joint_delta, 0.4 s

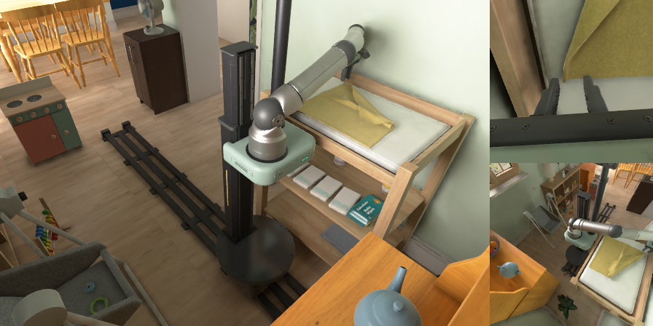R joints -81 66 53 51 -47 81 -60, -92 679 942, 0 -1 -100, 0 -100 1, 32. Torso joints 512. Base. Camera 739 -731 1689, -57 50 -65, 66 75 1

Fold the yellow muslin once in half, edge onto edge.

R600407517643536477573500 B500500500
